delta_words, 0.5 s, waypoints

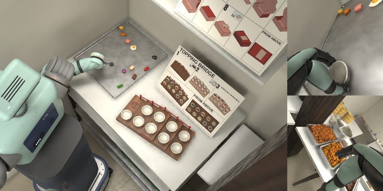R -176 1164 98, 0 100 0, 90 0 -44, 81, tips 13 -10 103, 18 89 104, 3 89 105. L -206 1423 961, 0 100 0, 18 0 -98, 48, tips 13 -7 105, 18 -68 105, 3 -68 106. Base. Camera 1448, 3 88 47, 100 -3 0

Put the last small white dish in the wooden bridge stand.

R right 0 L up 5 away 1 close 17t501488499i500508499m500507499
